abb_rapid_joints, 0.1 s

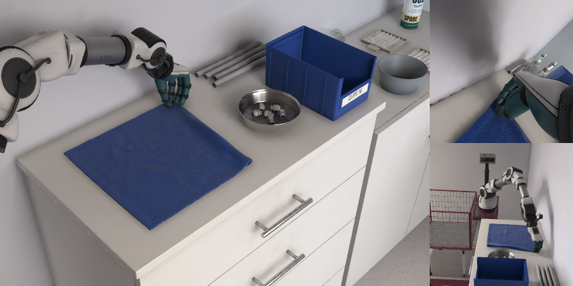R joints 51 50 -28 68 34 32 -16, 613 -837 967, 0 0 -100, 34 -94 0, 5, tips 15 37 124, 21 58 126, 4 58 125, -13 57 122. Camera -342 -94 1783, 57 -54 -62, -69 -73 0
MoveAbsJ [50.9,50.0,-28.2,67.7,33.9,31.5,-16.5], vmax, fine, tool0;
g_MoveTo 5.4;
Set_thumb [14.8,37.2,124.4];
Set_index [21.3,57.6,125.6];
Set_middle [4.1,57.7,125.0];
Set_ring [-12.5,57.0,122.0];

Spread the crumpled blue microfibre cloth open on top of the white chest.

MoveAbsJ [50.6,48.4,-29.0,67.5,33.1,33.3,-15.8], vmax, fine, tool0;
g_MoveTo 43.4;
Set_thumb [15.8,14.2,123.4];
Set_index [20.3,79.6,124.6];
Set_middle [4.1,77.7,124.0];
Set_ring [-12.5,72.0,121.0];
